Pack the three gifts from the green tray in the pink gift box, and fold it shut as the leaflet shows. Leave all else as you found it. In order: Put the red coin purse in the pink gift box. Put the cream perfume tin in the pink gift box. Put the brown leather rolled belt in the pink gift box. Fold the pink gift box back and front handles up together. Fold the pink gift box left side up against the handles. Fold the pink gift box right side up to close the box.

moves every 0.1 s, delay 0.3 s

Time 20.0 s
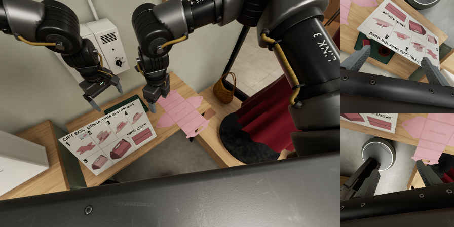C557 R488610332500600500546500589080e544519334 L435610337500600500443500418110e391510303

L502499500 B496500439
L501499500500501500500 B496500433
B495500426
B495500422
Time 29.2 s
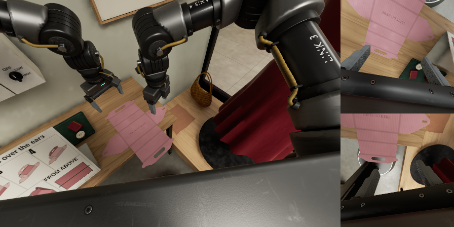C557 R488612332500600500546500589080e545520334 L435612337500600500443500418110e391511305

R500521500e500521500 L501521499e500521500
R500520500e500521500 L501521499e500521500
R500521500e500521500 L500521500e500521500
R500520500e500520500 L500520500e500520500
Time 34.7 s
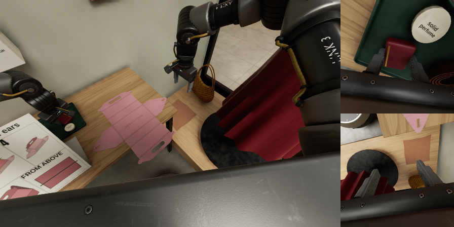C557 R515621368500600501431500573080e561522336 L357650337471595514458500409051e355550282

L500489500
L503478499500499500500
L516471497500494500500
R500500499 L531473493500487500500
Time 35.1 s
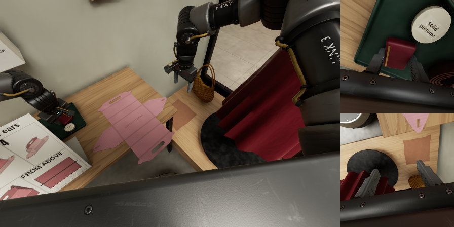C557 R515621368500600501431500573080e561522336 L357649337470595514458500409051e355549282

L547481491500481500500e521486527
L558493490499477500500e534483540
L564499489499476500500e543485546
L565500489499475500500e548485545
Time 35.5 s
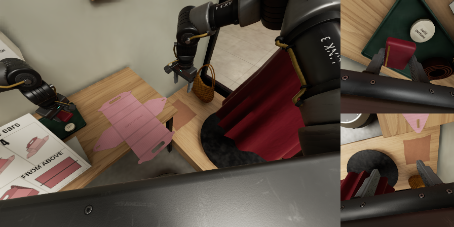C557 R515621368500600501431500573080e561522337 L372637335469595509477501403051e359543287

L566500487499475500500e551487542
L566500485499474500500e552489537
L566499484500474500500e554488532
L565498485499475500500e551491527
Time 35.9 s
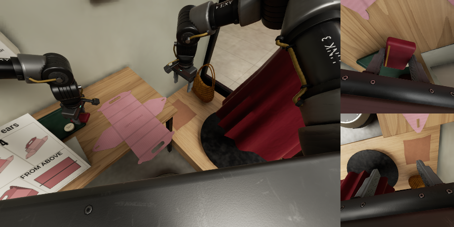C557 R515621368500600501431500573080e561522336 L398638329467595497512501401051e377537304

L565498486499475499500
L563500487499475499500e547498519
L559504488500476499500
L554506491500479500500e539507513
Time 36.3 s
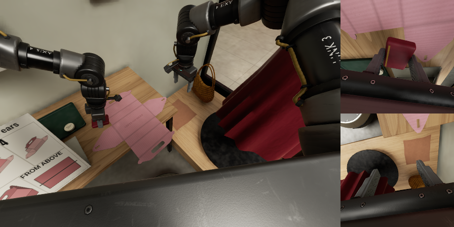C557 R515621368500600501431500573080e560522336 L421637324470594487542501409051e398534316

L539516493500486500500
L522524497500492499500
L509527497
L501523499500499500514
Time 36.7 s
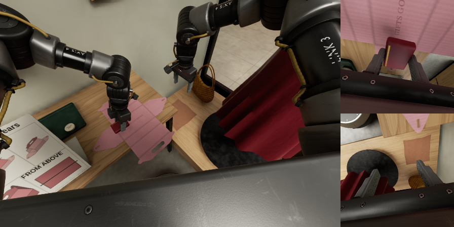C557 R515622368500600501431500573080e560522336 L443642320475594478567501426051e413538321

L500513499
L501504499
hold
L500500500
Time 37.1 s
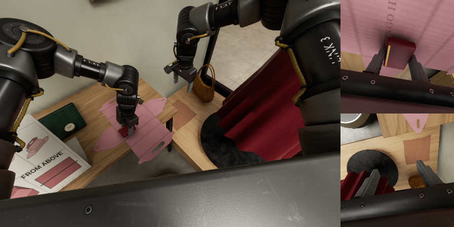C557 R515622368500600501431500573080e561522336 L445650320476594478569500427065e416545322

hold
hold
hold
hold
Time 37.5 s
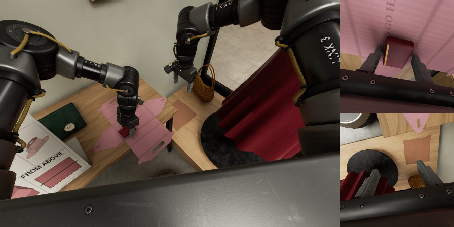C557 R515622368500600501431500573080e561522336 L445650320476594478569500427065e416546322

L500490500
L498480501500501499503
L492470503500506498500e490472495
L482468505500513497500
L467477511500525494500
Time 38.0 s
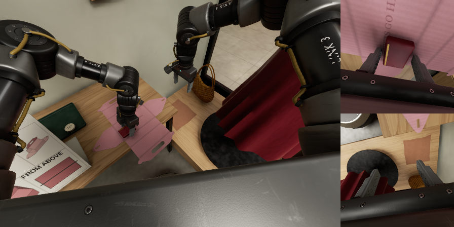C557 R515622368500600501431500573080e561522336 L445647320476595478568500427065e415543322

L453490515499536492500
L446499516499542490500
L445502514500543490500e442499473
L446503513500543490500e439508468
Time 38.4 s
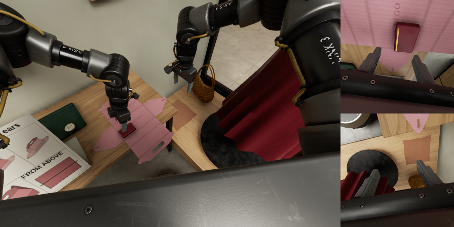C557 R515622368500600501431500573080e560522337 L435637323477596484547497412068e402532317

L447503513500543490500e440513463
L447502513500542491500e444516460
L445501510500541491500
L444501503500536492500e455514456
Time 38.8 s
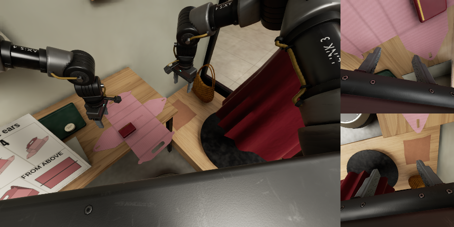C557 R515622368500600501431500573080e561522336 L413638329485599495487493401068e378534305

L445500494500529494500
L448500484500520496500
L455499481501512497500
L466500481
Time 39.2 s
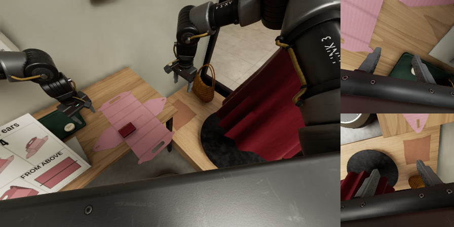C557 R515621368500600501431500573080e561522336 L390637332497600499437498422068e360538287

L478500486e486508478
L489500493
L496500497
L500500500
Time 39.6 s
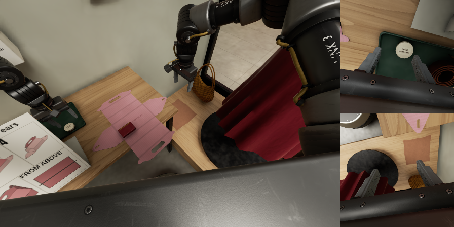C557 R515620368500600501431500573080e561521337 L373637325501600500426501432068e351540274

hold
L500501500
L500506499
L501513499
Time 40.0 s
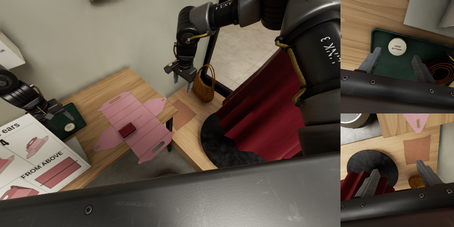C557 R515622368500600501431500573080e561522336 L371638324500600500426500432068e350542273

L502520499
L502524498
L501522497
L501516498
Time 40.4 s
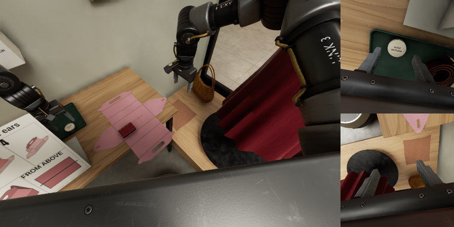C557 R515621368500600501431500573080e561522336 L371642324500600500426500432068e350544274

L501508500
L501502500500501500500
hold
L500500500500500500470
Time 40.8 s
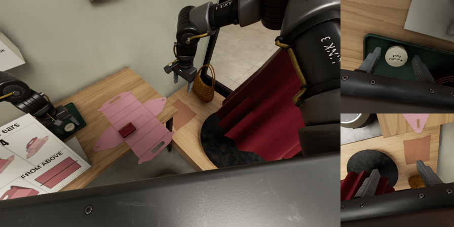C557 R515621368500600501431500573080e561522336 L372650323500600500427500432068e351548275

L500500500
hold
hold
hold
